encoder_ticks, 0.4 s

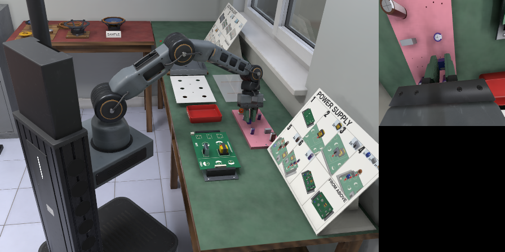R joints 27 49 69 -20 67 110, 536 -305 55, -20 -25 -95, -79 61 0, 15. Torso joints 402. Base. Camera -571 -924 790, 64 55 -53, 67 -74 5
2351,2610,2834,1821,2806,3299,15,402,0,0,2048

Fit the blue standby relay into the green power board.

2356,2483,3009,1795,2686,3098,0,402,0,0,2048
